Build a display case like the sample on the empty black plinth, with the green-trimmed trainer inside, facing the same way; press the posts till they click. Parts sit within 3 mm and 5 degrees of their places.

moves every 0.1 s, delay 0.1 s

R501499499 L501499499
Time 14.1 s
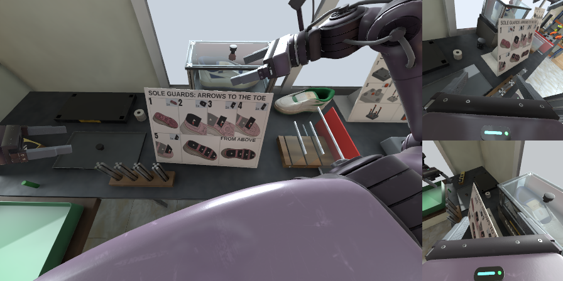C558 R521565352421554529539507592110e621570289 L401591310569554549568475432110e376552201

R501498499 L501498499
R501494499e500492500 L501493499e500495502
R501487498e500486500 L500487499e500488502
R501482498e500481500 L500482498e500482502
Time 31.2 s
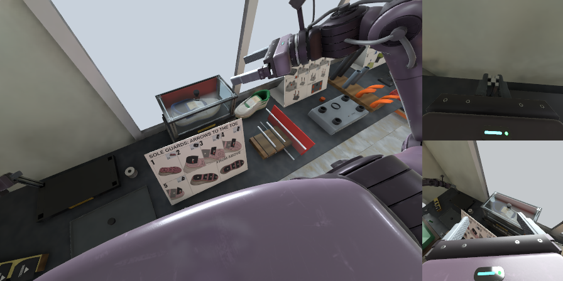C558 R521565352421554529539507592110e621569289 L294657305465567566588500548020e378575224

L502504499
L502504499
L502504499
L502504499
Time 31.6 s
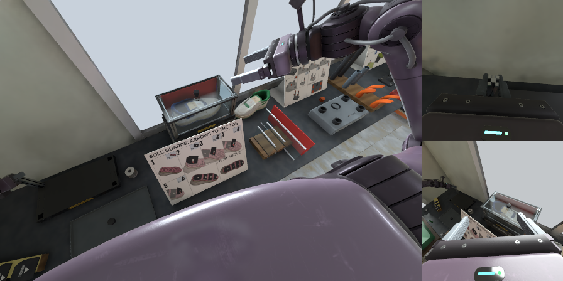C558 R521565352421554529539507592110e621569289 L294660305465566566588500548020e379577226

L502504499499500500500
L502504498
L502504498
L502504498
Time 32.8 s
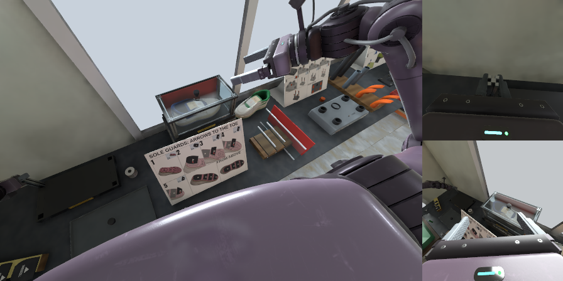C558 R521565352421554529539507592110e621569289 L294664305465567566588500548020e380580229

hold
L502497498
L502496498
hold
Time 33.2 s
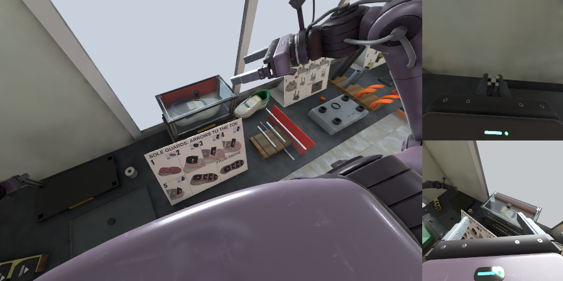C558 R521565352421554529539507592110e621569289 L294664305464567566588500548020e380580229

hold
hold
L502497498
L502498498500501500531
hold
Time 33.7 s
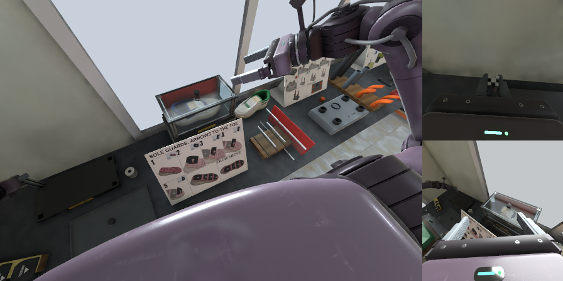C558 R521565351421554529539507592110e621570289 L295664305464567565588500548020e380580228

hold
hold
L502498499500500500500
hold
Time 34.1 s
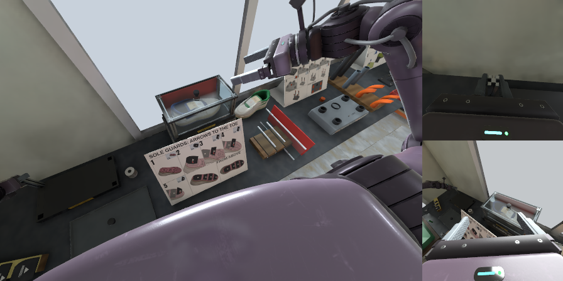C558 R521565351421554529539507592110e621570289 L294664304465567566588500547031e380580229

hold
L502499499
hold
hold
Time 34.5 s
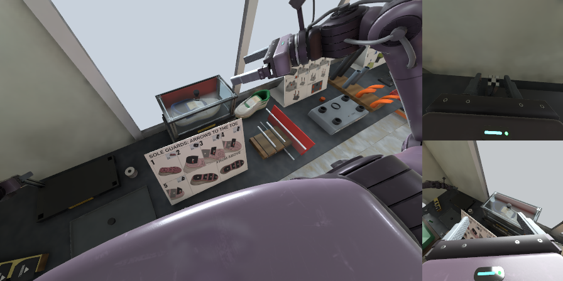C558 R521565352421554529539507592110e621569289 L294664305465567566588500547051e380580229

L503488496
L505476492
L506469489
L510469489500501500508
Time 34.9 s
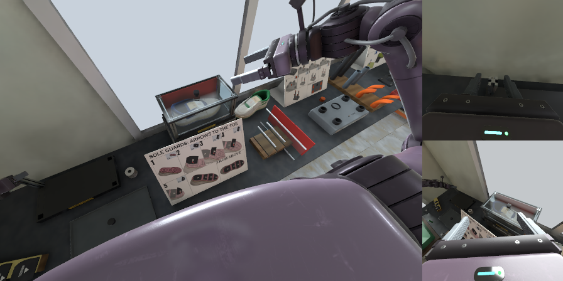C558 R521565351421554529539507592110e621569289 L295657303464567566588500548051e378576222

L520473492500505500500
L534480495501509500518
L546488496501513500500
L553492496501516500519
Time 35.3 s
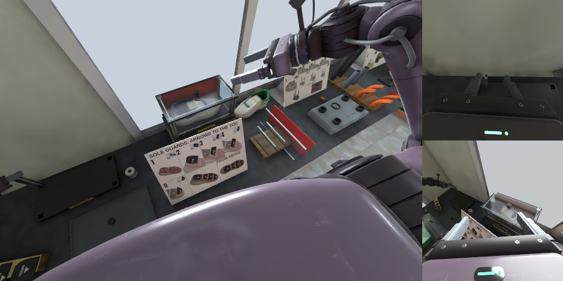C558 R521565352421554529539507592110e621569289 L306647300470566569592500539053e376565208

L556496496501517500500
L557500496500517500500
L556502496500517500500
L556502495500517500500
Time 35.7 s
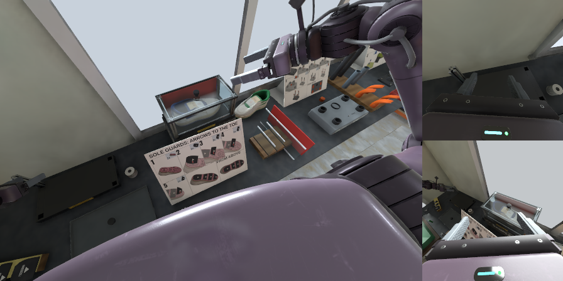C558 R521565352421554529539507592110e621569289 L330646299488566574599501516070e377556199

L556502495500517500500
L556502495499517499500
L556502495499516499500
L555502495500516500500
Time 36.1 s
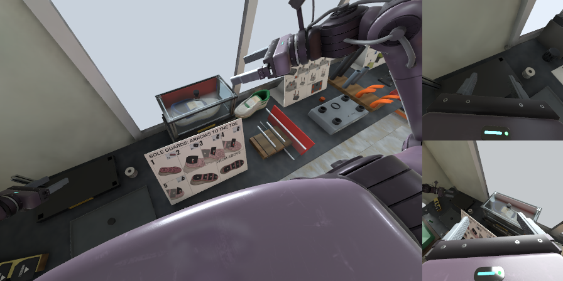C558 R521565352421554529539507592110e621569289 L354647297507567574600500491070e378551195

L551502495500515500500
L544501495500513500500
L532501496500510500500
L521501497500507499500
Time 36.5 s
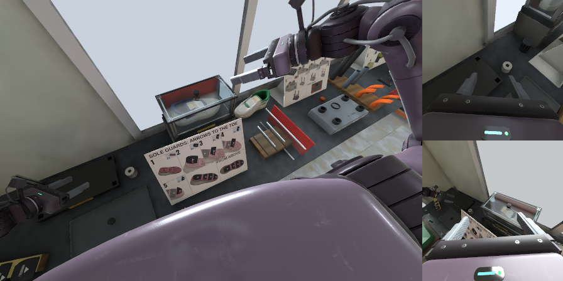C558 R521565352421554529539507592110e621569289 L374648296522567571595501470070e379548194

L512500498500504499500
L507499498
L503499499
hold
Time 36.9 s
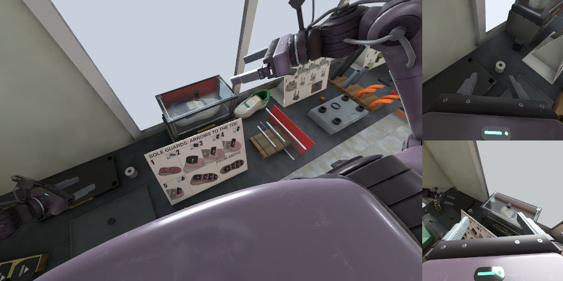C558 R521565352421554529539507592110e621569289 L379649295526567570594500466070e379548193

hold
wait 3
L499500500
hold
hold
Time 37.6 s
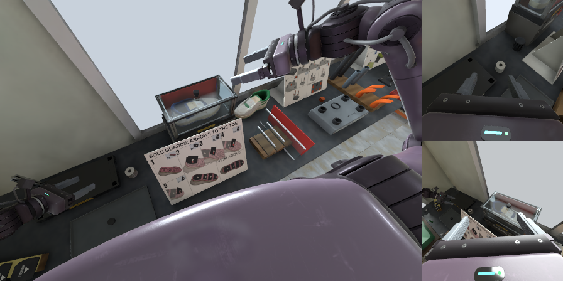C558 R521565352421554529539507592110e621569289 L379649295526567570594500466070e379549194

hold
B496502503
B486509513
B473517525
B463523533
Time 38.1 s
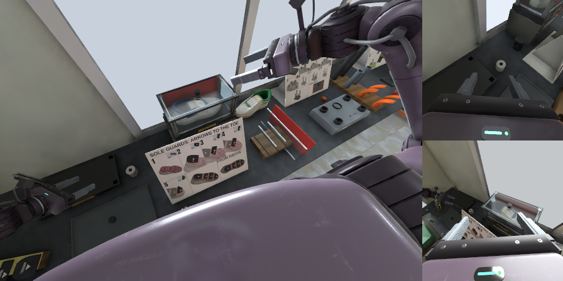C558 R521566351421554529539507592110e620569287 L379649295526567569594500466070e378548191

L497499490 B460525535
B465522531
B477515522
B491506509
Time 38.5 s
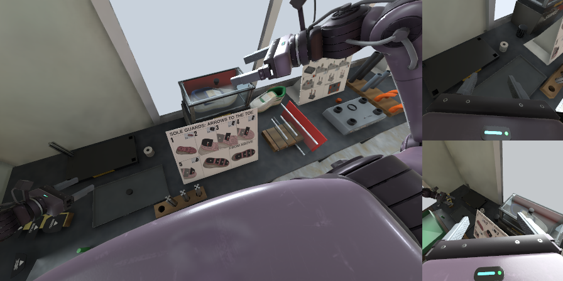C558 R521564351421554530539506592110e622570292 L379649295526566570594500466070e380548196

hold
hold
hold
hold
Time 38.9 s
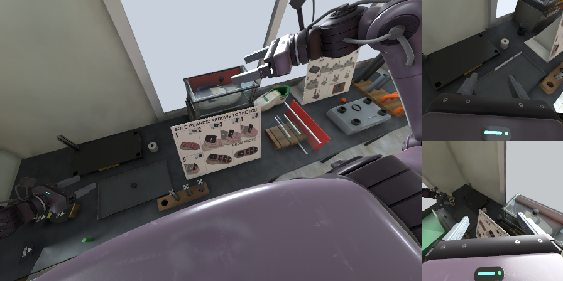C558 R522566353421554529539507592110e620569288 L379649296526567570594500466070e378549193

hold
hold
hold
hold
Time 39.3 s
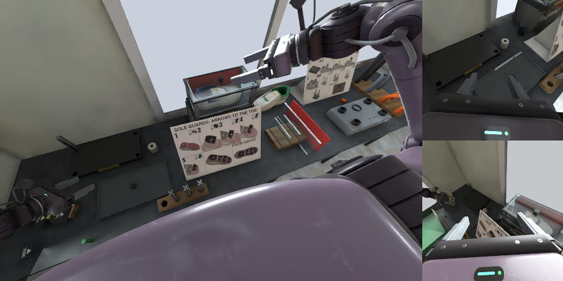C558 R521564352421554529539506592110e621570290 L379649295526567570594500466070e379548194

hold
R502500500 L515499499500504500500
L529499495500508500500
L542499492500512500500
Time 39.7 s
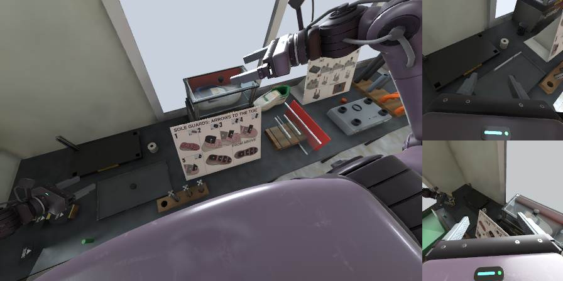C558 R521565352421554529539507592110e621569289 L381649295528567569593499463070e379549193

L550499492500515500500
L555500494500516500500
L556500495500517500500
L556500494500517500500
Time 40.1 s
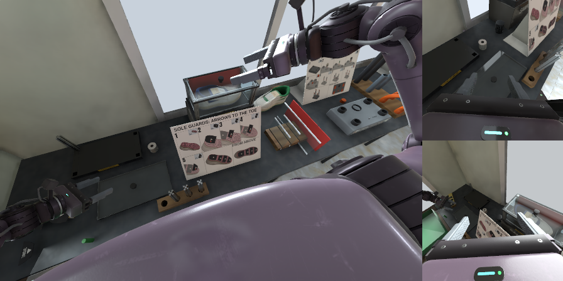C558 R521565352421554529539507592110e621569290 L402649293541567562583500445070e378549195

L556499493500517500500
L556499492500517500500
L555499492500516500500
L555499492500516500500
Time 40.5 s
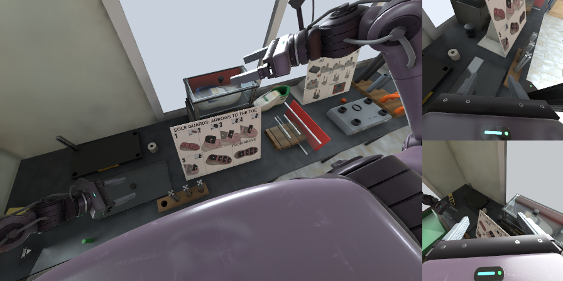C558 R521565352421554529539507592110e621569289 L426649291555567549566500425070e377555197

L554499493500517500500
L550500493500516500500
L543500494500513500500
L532499495500510500500
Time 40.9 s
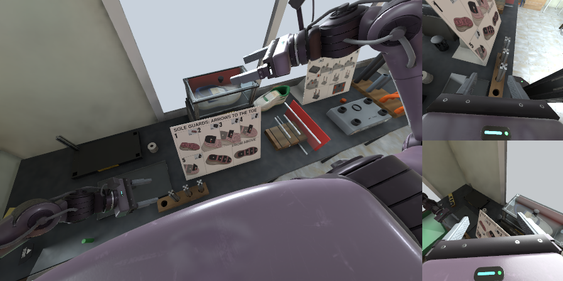C558 R521565352421554529539507592110e621569289 L449649288566567534546500411070e377565204

L521499495500507500500
L512500496
L506500498500501500500
L503500499500501500500
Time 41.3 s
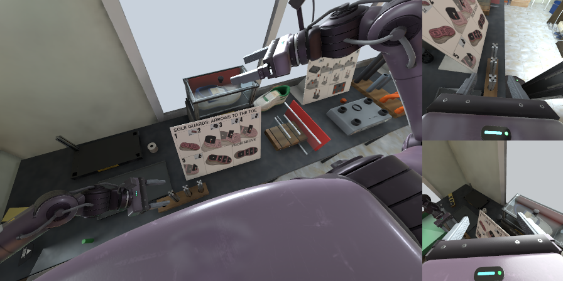C558 R521565352421554529539507592110e620569289 L460649287569567527536500407070e377571208

hold
hold
hold
hold
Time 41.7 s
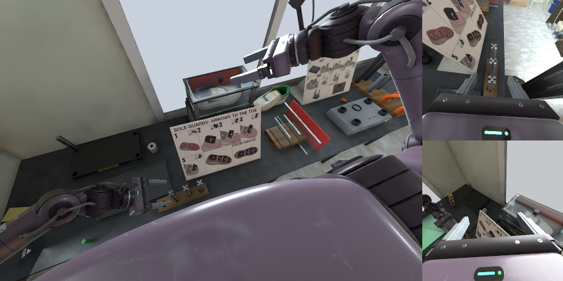C558 R521565352421554529539507592110e620569289 L461649287569567526535500406070e377572209

L499499498
L499500497
hold
hold
hold
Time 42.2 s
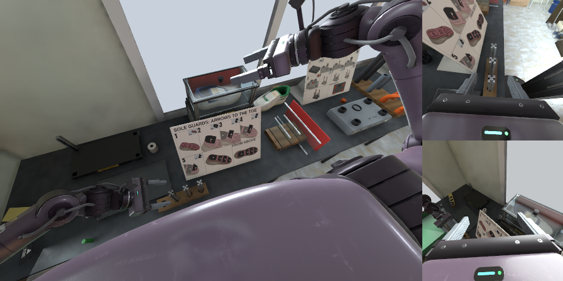C558 R521565352421554529539507592110e620569289 L460649286569567526536500407070e377572209

L503510500500500500479
L508521501500500500471e503514511
L511525502
L511525504500500500467
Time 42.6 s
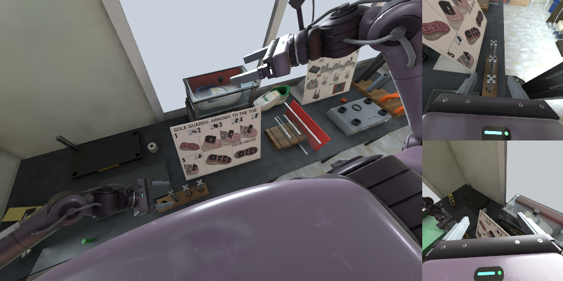C558 R521565352421554529539507592110e620569289 L463655287569567526535500406066e378575211

L509523502
L507517501
L504510500
L501505499
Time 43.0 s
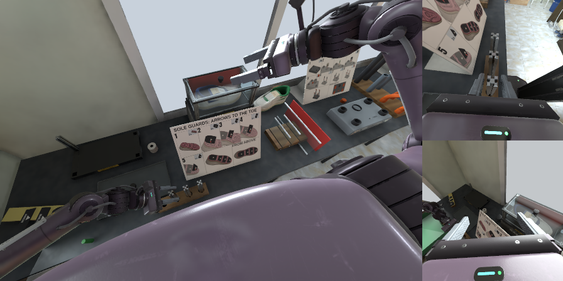C558 R521565352421554529539507592110e620569289 L466664288570567526535500406037e380582215

L500502499
hold
hold
L500499499500500500463
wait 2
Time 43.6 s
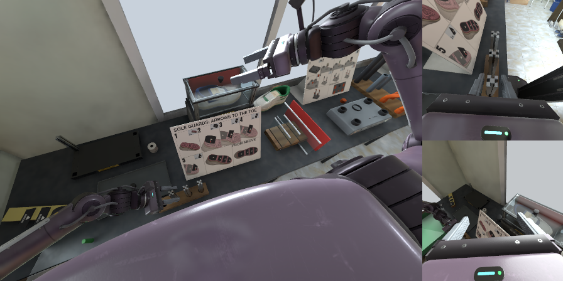C558 R521565352421554529539507592110e620569289 L467665289569567526535500406037e381583215

hold
hold
hold
hold
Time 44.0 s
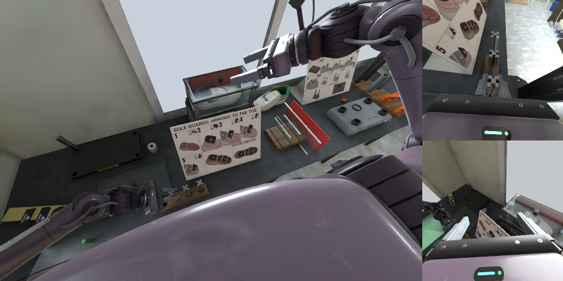C558 R521565352421554529539507592110e620569289 L467665289569567526535500406020e381583215

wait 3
L500488499
L499476499
L497470503500498500500
L494470509500495500500
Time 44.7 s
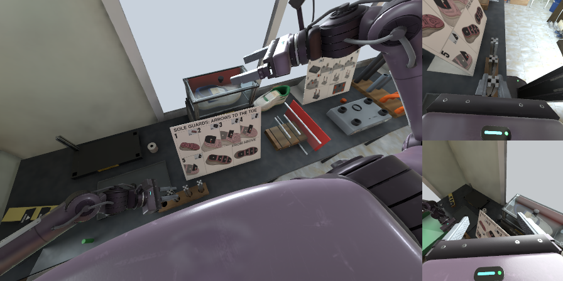C558 R521565352421554529539507592110e620569289 L466659289569567526536500407020e380581214

L488478518500490500500
L481487528501485500500
L477490533501483499500
L476491533500482499500
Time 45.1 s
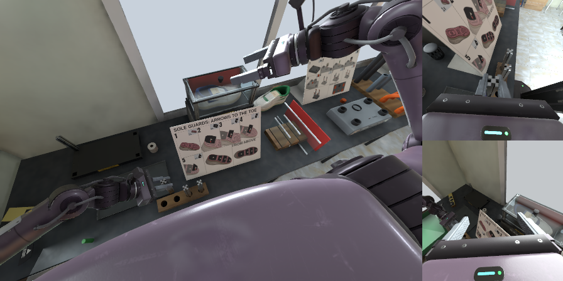C558 R521565352421554529539507592110e620569289 L460650299563567538552500414020e378576213

L476493532500482500500
L475494531500482501500
L474494531500482501500
L473495530501482500500
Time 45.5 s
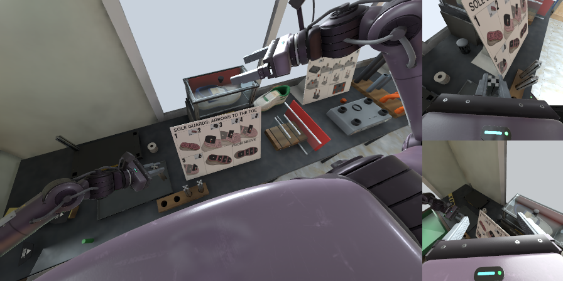C558 R521565352421554529539507592110e621569289 L449647313551567554573500432020e378576213

L472496529501482500500
L472496528500482500500
L472495528500482500500
L472495527500482500500
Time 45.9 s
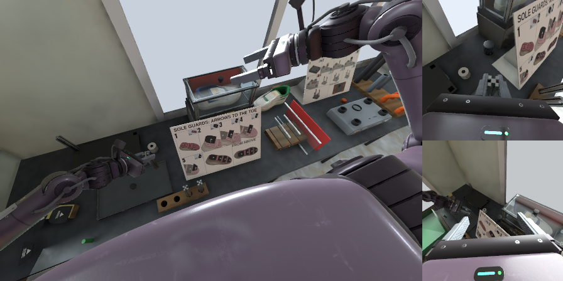C558 R521565352421554529539507592110e621569289 L437646326535567565589499454020e379578215

L471495526500481501500
L471495525500482501500
L471496524501482500500
L470498523501482500500e503506515
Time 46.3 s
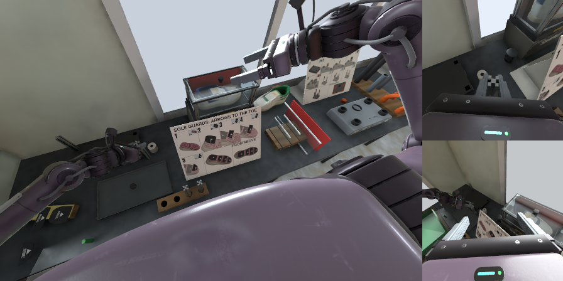C558 R521565352421554529539507592110e620569289 L424644338515568572598500480020e380581219

L470499521500482500500
L469501521500482500500
L470504520500482500500
L471505518500482501500
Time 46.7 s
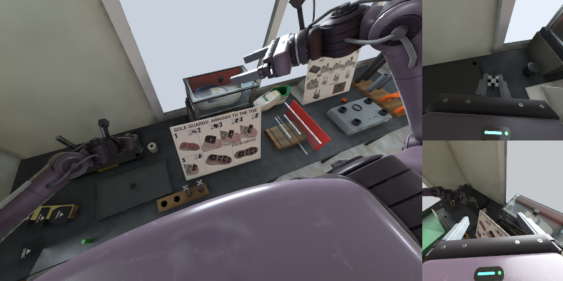C558 R521565352421554529539507592110e621569289 L410645348495567574600500507020e382584226

L473504516500484501500
L477503513500486500500
L483502509500489500500
L489502505500493500500
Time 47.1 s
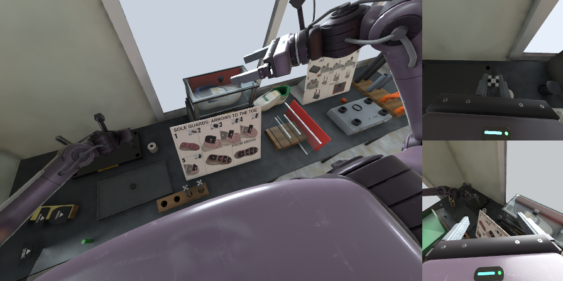C558 R521565351421554529539507592110e621569289 L399647355478568570595500530020e385588232

L493501502500496500500
L497499500
L498499499
hold
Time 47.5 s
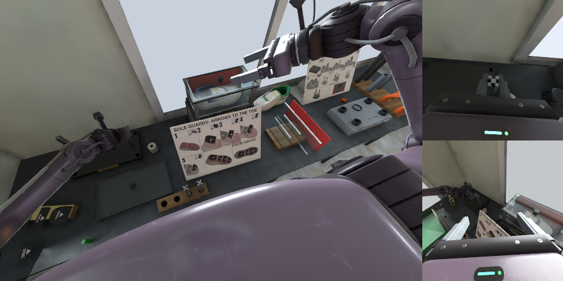C558 R521565351421554529539507592110e621569289 L396647357474568569594500535020e386590235

hold
hold
L495500510
L490502524501499500500
L486503537
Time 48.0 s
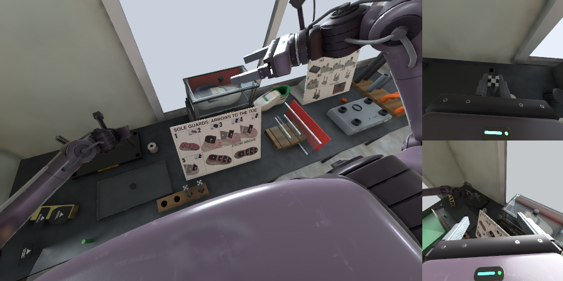C558 R521565351421554529539507592110e620569289 L395648359474568569594500535020e387590236

L482504543
L481503544
L484504539
L489506526
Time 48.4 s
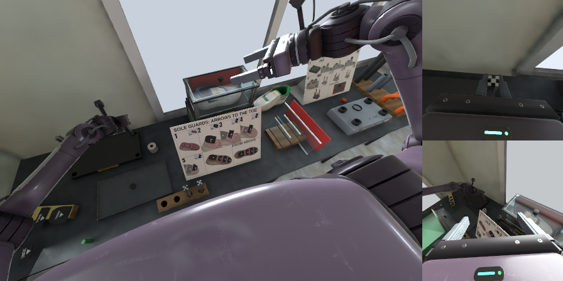C558 R521565351421554529539507592110e621569289 L388650377474567569593500536020e394591251

L494508513
L497507504
L499505500
hold
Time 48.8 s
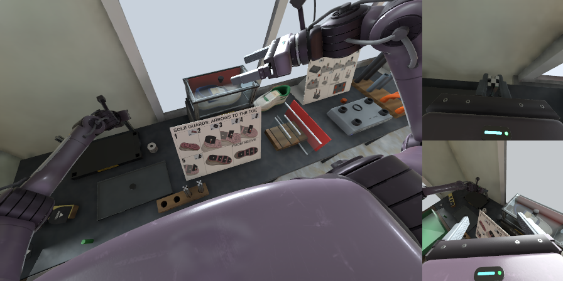C558 R521565351421554529539507592110e620570288 L384653385474567569593500536020e399590260

hold
hold
hold
hold
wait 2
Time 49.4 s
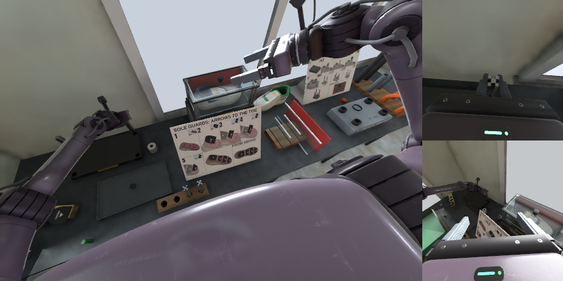C558 R521565351421554529539507592110e620569289 L384654385474567569593500536020e400590261

L499499497
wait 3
L501499498
L502501496
L502503495
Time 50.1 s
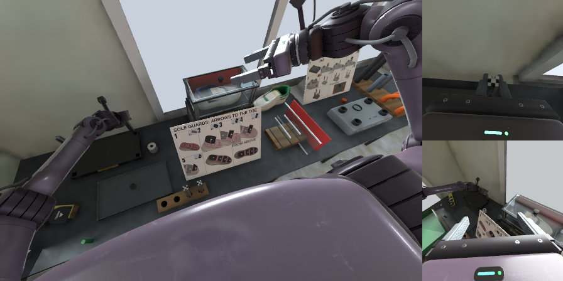C558 R521565351421554529539507592110e620569289 L384654385474567569593500536020e399590260

L502503495
L501503496
L501503496
L501504496
